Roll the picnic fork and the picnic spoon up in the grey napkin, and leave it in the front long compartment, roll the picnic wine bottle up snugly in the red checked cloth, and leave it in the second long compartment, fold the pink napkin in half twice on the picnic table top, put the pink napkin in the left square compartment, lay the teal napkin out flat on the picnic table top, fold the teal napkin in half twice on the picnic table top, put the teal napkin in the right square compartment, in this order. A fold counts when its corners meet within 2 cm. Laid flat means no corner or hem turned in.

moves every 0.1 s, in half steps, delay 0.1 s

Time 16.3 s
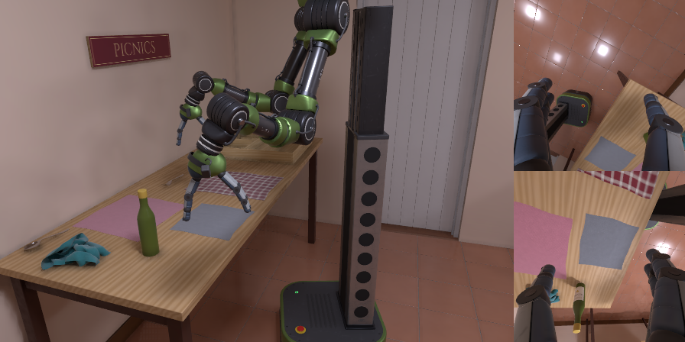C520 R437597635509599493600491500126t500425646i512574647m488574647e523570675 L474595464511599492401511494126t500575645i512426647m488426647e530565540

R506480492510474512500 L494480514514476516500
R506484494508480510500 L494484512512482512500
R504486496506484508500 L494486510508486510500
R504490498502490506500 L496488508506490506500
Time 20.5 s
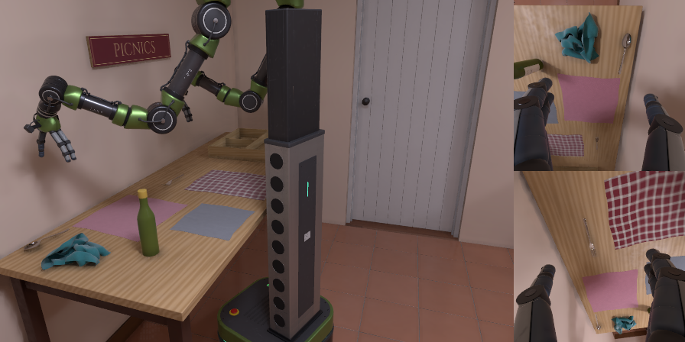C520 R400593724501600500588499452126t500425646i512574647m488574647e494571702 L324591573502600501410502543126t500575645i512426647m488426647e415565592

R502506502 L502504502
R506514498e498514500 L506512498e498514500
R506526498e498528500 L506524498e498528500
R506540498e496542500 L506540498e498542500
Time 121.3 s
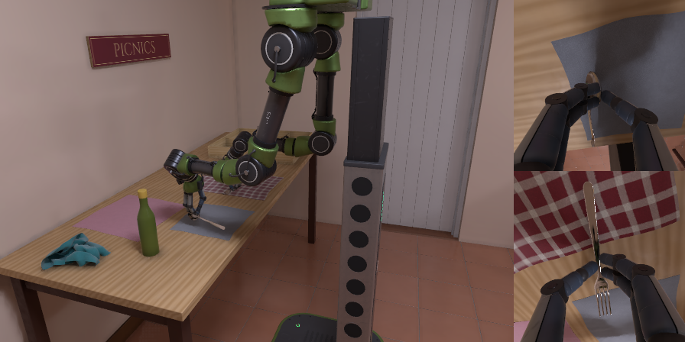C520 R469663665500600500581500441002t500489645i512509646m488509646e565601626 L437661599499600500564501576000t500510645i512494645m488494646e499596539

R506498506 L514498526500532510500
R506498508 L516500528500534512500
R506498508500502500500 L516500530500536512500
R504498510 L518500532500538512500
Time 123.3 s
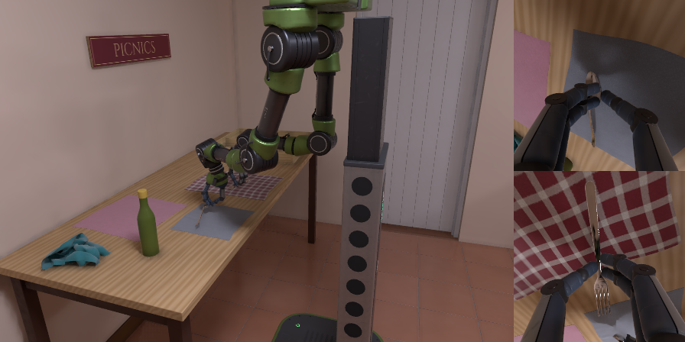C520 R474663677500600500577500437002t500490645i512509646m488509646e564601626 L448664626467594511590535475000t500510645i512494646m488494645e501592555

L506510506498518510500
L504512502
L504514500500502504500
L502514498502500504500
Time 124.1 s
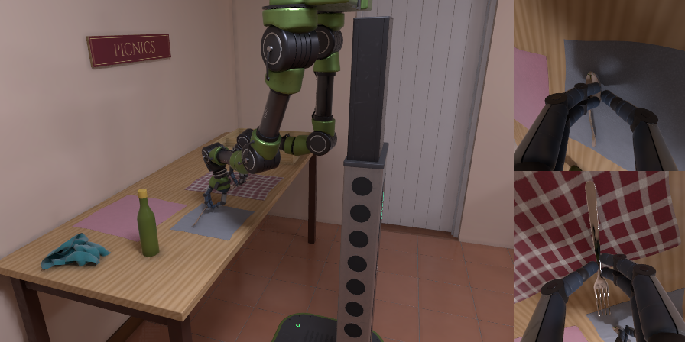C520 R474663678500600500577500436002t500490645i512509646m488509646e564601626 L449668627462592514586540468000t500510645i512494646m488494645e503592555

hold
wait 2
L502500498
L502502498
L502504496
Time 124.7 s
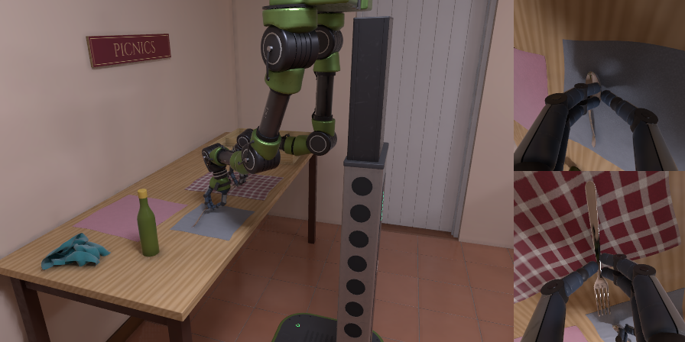C520 R474663678500600500577500436002t500490645i512509646m488509646e564601626 L449669627462592514586540468000t500510645i512494646m488494645e503592555

L502504498500500502500
L500504496
L502504498
hold
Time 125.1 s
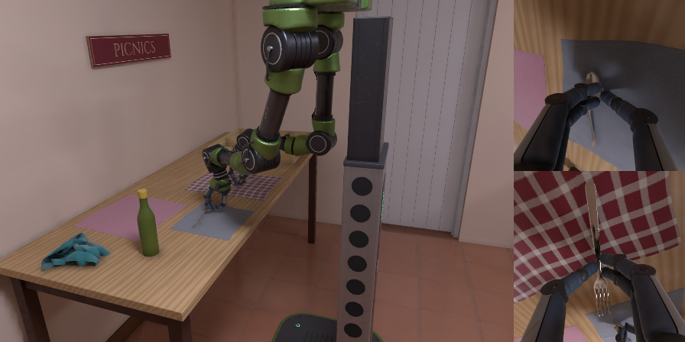C520 R474663678500600500577500436002t500490645i512509646m488509646e564601626 L449670627462591514585541468000t500510645i512494646m488494645e503592555

L502502498
hold
hold
hold
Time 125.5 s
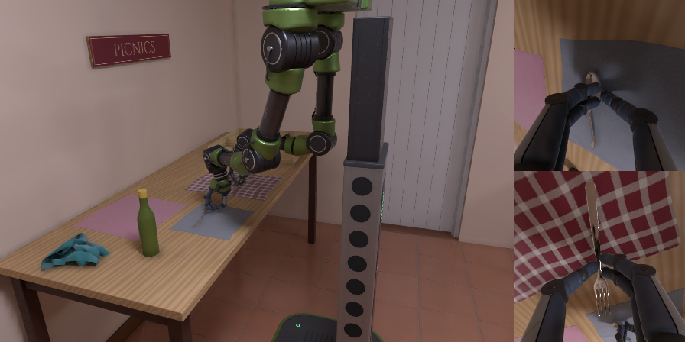C520 R474663678500600500577500436002t500490645i512509646m488509646e564601626 L449670627462591514585541468000t500510645i512494646m488494645e503592555

Lt500494498i500505498m500506497
Lt500498499i500502499m500502499
Lt500501500i500499500m500499500
Lt500502500i500498500m500498500
L502496498t500503500i500497500m500497500
Lt500504500i500496500m500496500
L502496498t500508500i500490500m500490500
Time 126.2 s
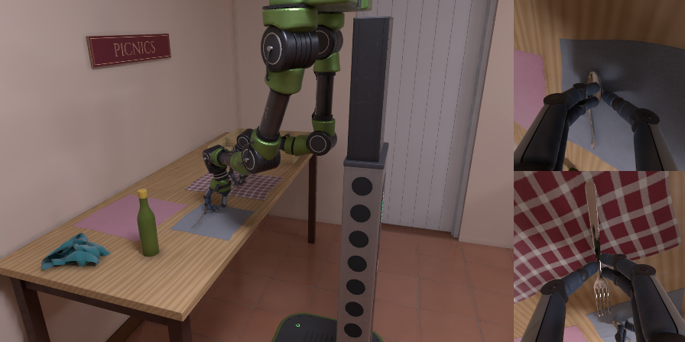C520 R474663678500600500577500436002t500490645i512509646m488509646e564601626 L449670627462591514585541468005t500513645i512491646m488492646e503592555

L502494500502500500500i500491501m500490501
L502488498
L504482496i500496501
L506474494
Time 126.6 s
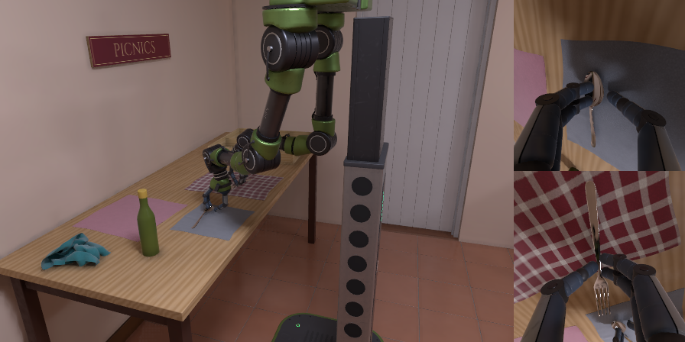C520 R474663678500600500577500436002t500490645i512509646m488509646e564601626 L449669627462591515585541468021t500520645i512482646m488482646e503593554

L506468492502500502500
L506464488502500506500
L504462482502500508500
L504462472502500510500
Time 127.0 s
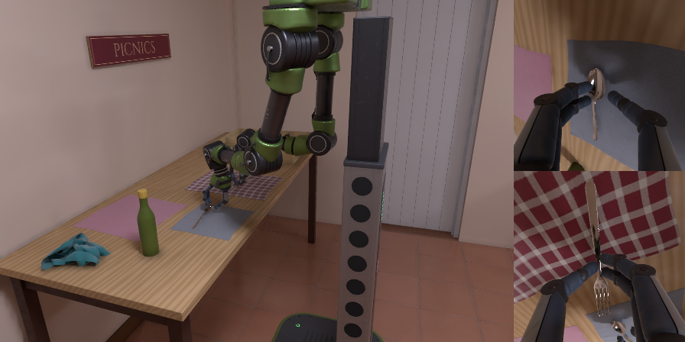C520 R474663678500600500577500436002t500490645i512509646m488509646e564601626 L450664626460590515585543468022t500521645i512481647m488481647e506594551

L502460464504500510500
L502462458504500510500
L502464460504500510500
L502474472
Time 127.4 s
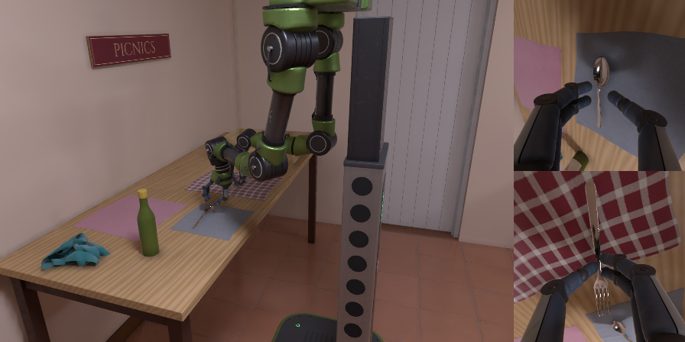C520 R474663678500600500577500436002t500490645i512509646m488509646e564601626 L450658620455588517582548469022t500521645i512481647m488481647e510597544

L502486484
hold
hold
hold
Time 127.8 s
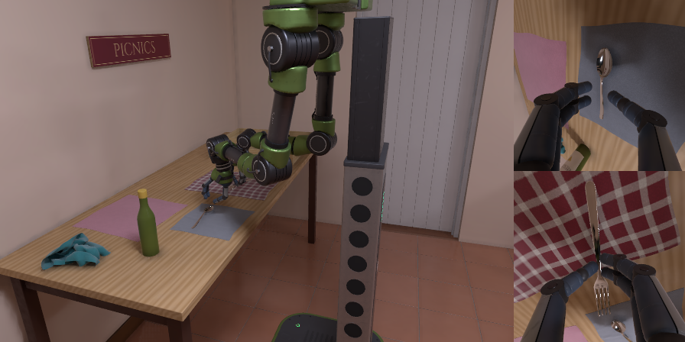C520 R474663678500600500577500436002t500490645i512509646m488509646e564601626 L450655618453587518581550469022t500521645i512481647m488481647e511598542

L500498498500504500500t500508500i500491500m500491500
Rt500508497i500492497 L500498498502508502500
L498498498504512502500
L498498500506516502500
L496498500508520504500
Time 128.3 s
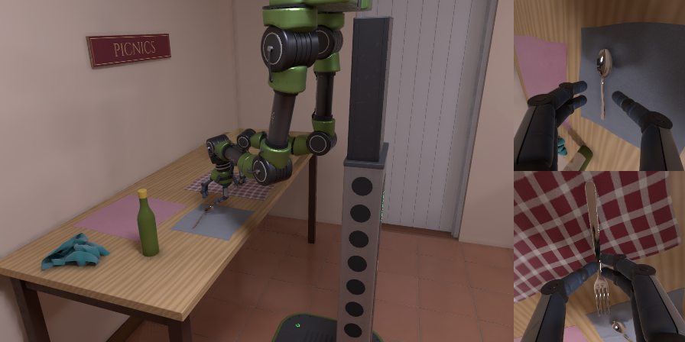C520 R474663678500600500577500436002t500490645i512509646m488509646e564601626 L450655618454586521579551466038t500528645i512473647m488473647e511598541

R500498498500498500500 L496498500508524506500
L496498500510528506500
R500498496 L496496500510532508500
R500498494500498500500 L498496500510536508500
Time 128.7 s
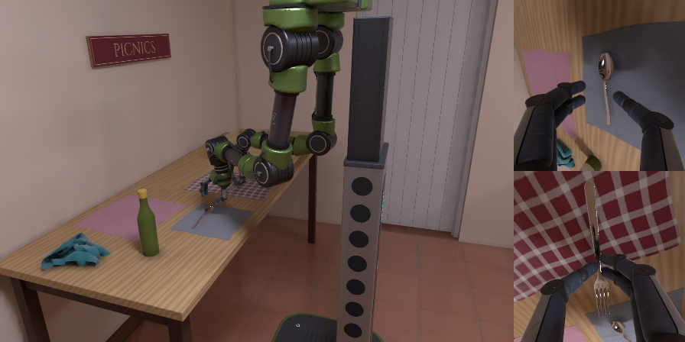C520 R474663678500600500578500437002t500490645i512509646m488509646e564601626 L449655619455584532572555458039t500528645i512472647m488473647e513599538

R498498492 L498494498510538510500
R498498490500498500500 L500496496508538510500
R498500490500498500500 L502494496508538510500
R498500488 L504494496508538510500
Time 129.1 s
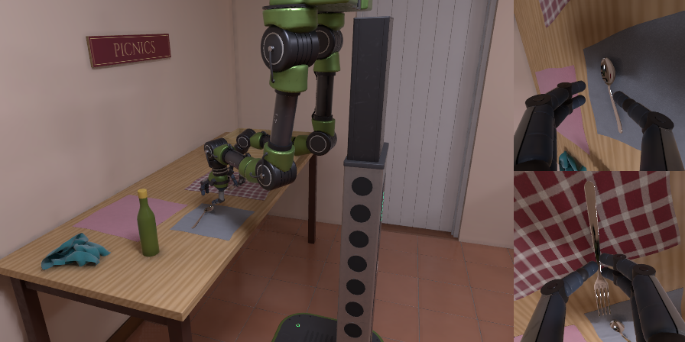C520 R473663677500600500578500438002t500490645i512509646m488509646e564601626 L448654619459579545559561447039t500528645i512472647m488473647e515599535

R498500488500496500500 L506494494508540510500
R498500488 L506494492506540512500
R496498488 L506494490506538512500
R496498486500498500500 L508494488504538512500
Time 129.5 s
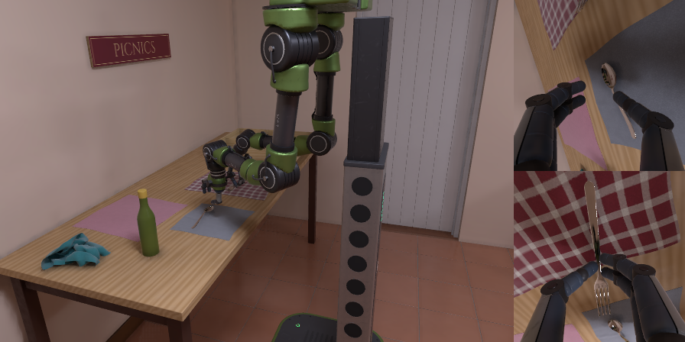C520 R473663675500600500579500439002t500490645i512509646m488509646e564601626 L449653618467575557542566438039t500528645i512472647m488473647e517600531

R494498486500498500500 L508494488504538512500
R494498486 L510492486504538512500
R494498484500498500500 L512494484504538514500
R496500484 L512494482502540514500
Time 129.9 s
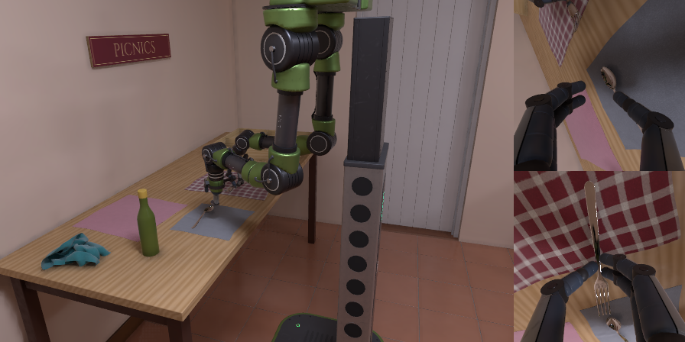C520 R472663673500600500580500440002t500490645i512509646m488509646e564601626 L450652617476572565523570432039t500528645i512472647m488473647e519600528

R496500482500496500500 L512494480502540514500
R496498482 L514494478500538514500
R496498482 L514494478500538514500
R494498478500496502500 L516496476498538514500
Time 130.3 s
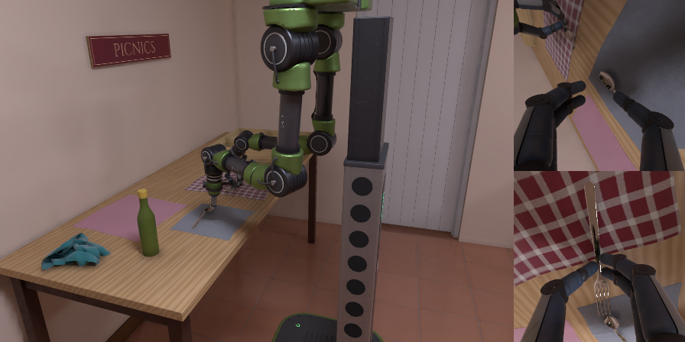C520 R471663670501600500581500441002t500490645i512509646m488509646e564601626 L453651614485569571502572430039t500528645i512472647m488473647e522601525

R492500474500494500500 L516500474498538514500
R488500468500492500500 L516500472498538516500
R486500462500492500500 L516500472496538516500
R483498454500492500500 L514498472496540516500
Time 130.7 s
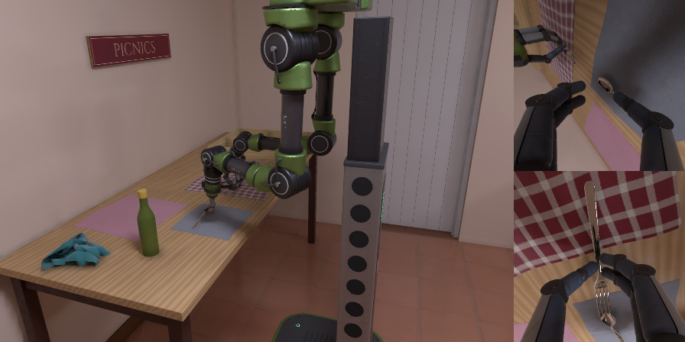C520 R469663666501600500583500444002t500490645i512509646m488509646e564601626 L455651610496569572480570431039t500528645i512472647m488473647e525601523

R481498450500492500500 L510496476496540516500
R477498442498492500500 L506496482494540516500
R475500438498492502500 L502496486494540518500
R473500434500492502500 L498496488494540518500
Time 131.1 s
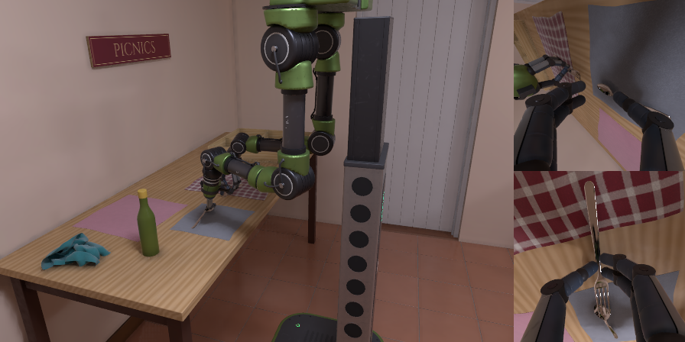C520 R465663657501600500585500448002t500490645i512509646m488509646e563601626 L457651606506571570458565437039t500528645i512472647m488473647e526601522

R471500432500492502500 L496496488492540518500
R471498430500492500500 L494498486492540518500
R471498428498492500500 L492498486490540518500
R471498428498492500500 L490498482490540520500
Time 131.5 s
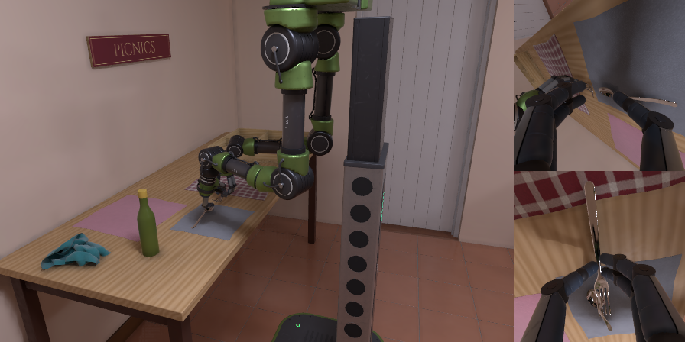C520 R460664646500600501588500452002t500490645i512509646m488509646e561601627 L456651604514575564438558446039t500528645i512472647m488473647e525601522

R471498428498492500500 L488498480490540520500
R473500428500492500500 L488500478488538520500
R475500428500492500500t500508497i500493498m500492496 L486500476488538520500
R475500432500492500500 L486500476486538520500
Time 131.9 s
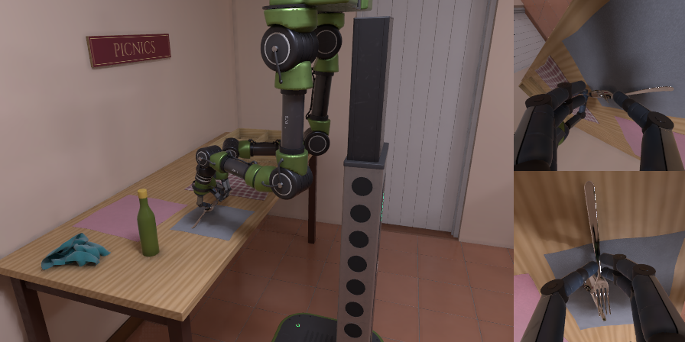C520 R455664635500600500590500456002t500490645i512509646m488509646e557600626 L454651600519581556421547459039t500528645i512472647m488473647e525601523

R477500434500492500500 L484500476486538520500
R477500442498492502500 L482500474484538520500
R481502448498492500500 L480498472484538520500
R483504454498492500500 L478498470484538520500
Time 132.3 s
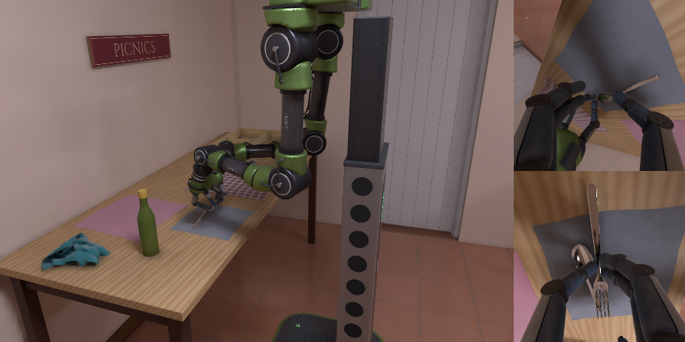C520 R451664624500600500592500460002t500489645i512509647m488508646e553600625 L451651596521587544409534475039t500528645i512472647m488473647e524601524

R484502460500492500500 L476498468484538520500
R488502468 L474498468482536520500
R490500472500496502500 L472496468480536520500
R492502476 L470494468480536522500
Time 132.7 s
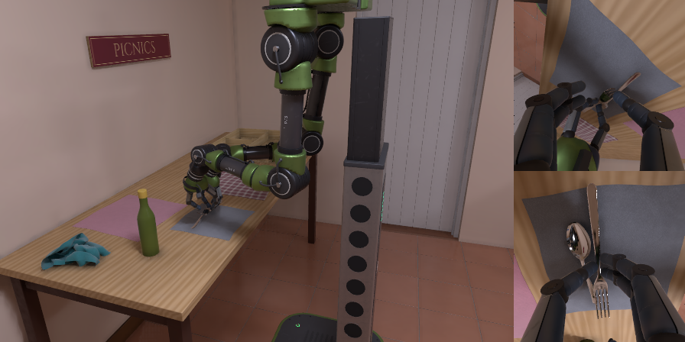C520 R448665618500600500593500464002t500489645i512509647m488508646e549600624 L446651591519593531403522493039t500528645i512472647m488473647e523601524

R494504478 L468494468480536522500
R494506482 L468492468480534522500
R496506486 L468492468478532520500
R498506490 L468492470480530518500
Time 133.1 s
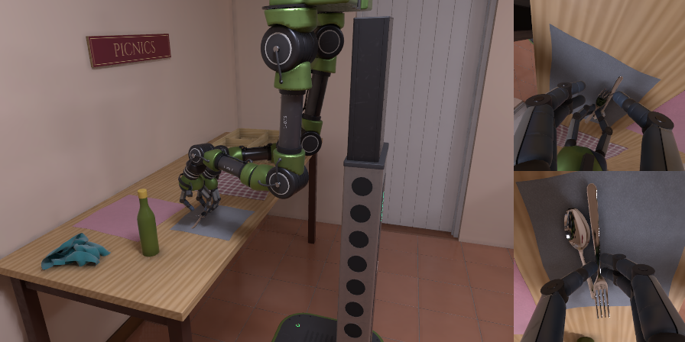C520 R447666614500600500593500464002t500489645i512509647m488508646e548599623 L441651585512598517401510512039t500528645i512472647m488473647e522601525

R498504492i500492497m500494498 L470492474480528516500
R498504494 L474492476484524514500
R498504496 L478492480486520514500
R500504496 L484494486488514510500
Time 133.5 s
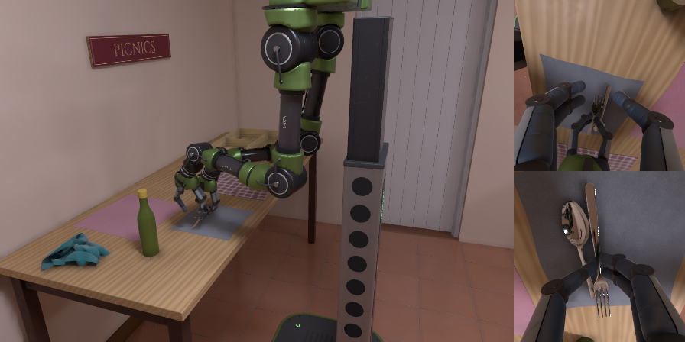C520 R446667613500600500593500464002t500489645i512509647m488509646e547599623 L435650581505600505404503526039t500528645i512472647m488473647e521601525

L488496490492510508500
L494498494494506504500
hold
hold
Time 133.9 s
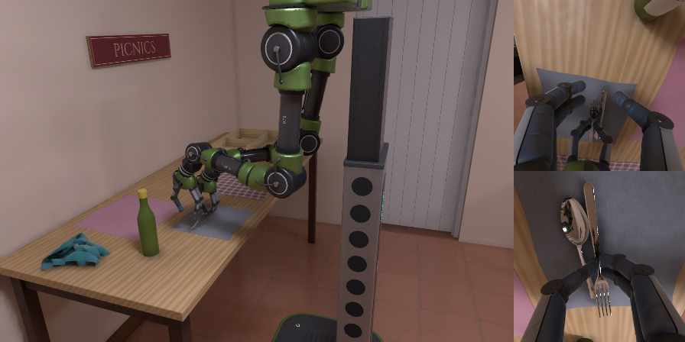C520 R446667613500600500593500464002t500490645i512509647m488509646e547599623 L433649579501600500405500532039t500528645i512472647m488473647e521601525

hold
R502502500 L502498500
R502504498
R502508498
R500508498500498500500
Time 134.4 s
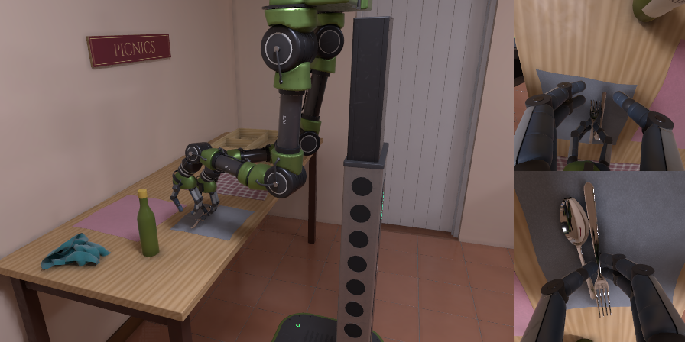C520 R446668612500600500593500464002t500490645i512509647m488509646e546599623 L433649579501600500405501532039t500528645i512472647m488473647e521601525

R500510498
R500510498
R502508498
R502506496
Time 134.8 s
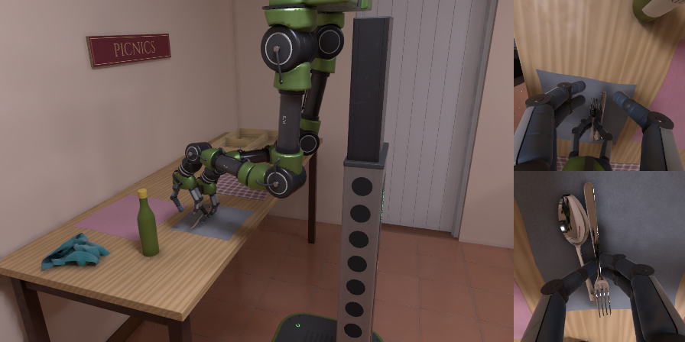C520 R446670612500600500594500465002t500490645i512509647m488509646e546599623 L433649579501600500405501532039t500528645i512472647m488473647e521601525

R502504498
hold
hold
hold
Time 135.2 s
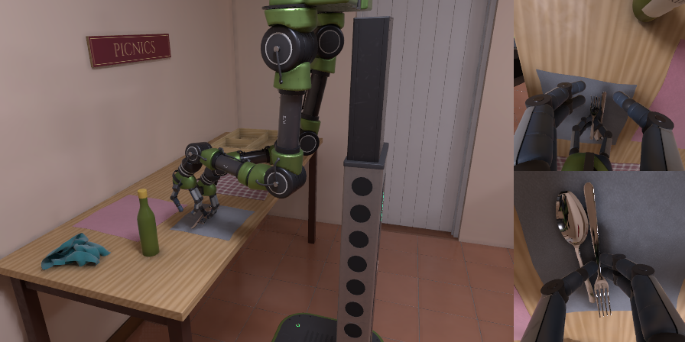C520 R446671612500600500594500465002t500490645i512509647m488509646e546599623 L433649579501600500405501532039t500528645i512472647m488473647e521601525

R502500500500500498500t500506498i500494498m500494498
Rt500502499i500498499m500498499
R502498500t500499500i500501500m500501500
Rt500498500i500502500m500502500
R500494500t500497500i500503500m500504500
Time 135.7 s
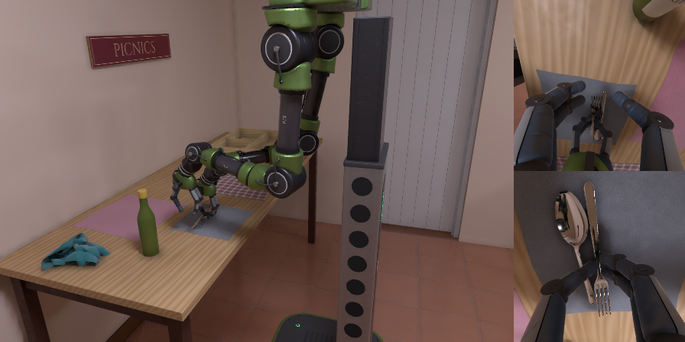C520 R446671612501600500594499465005t500488645i512510647m488510647e545599622 L433649579501600500405501532039t500528645i512472647m488473647e521601525

R502492502t500497500i500503500
R502486502t500498500i500504500m500504500
R504480504
R504472504t500499500
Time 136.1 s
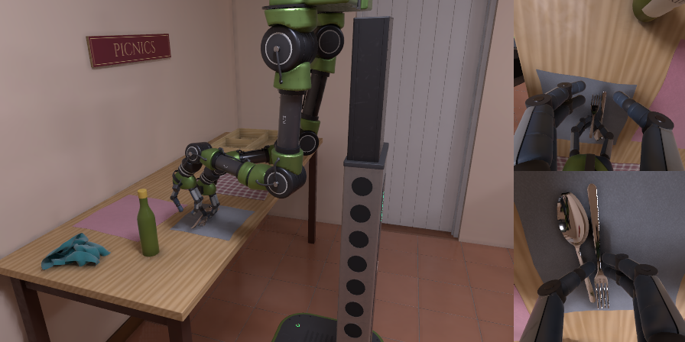C520 R446669612501600500594499465011t500485645i512513647m488513647e546599623 L433649579501600500405501532039t500528645i512472647m488473647e521601525

R504468504
R504476502
hold
R502494500
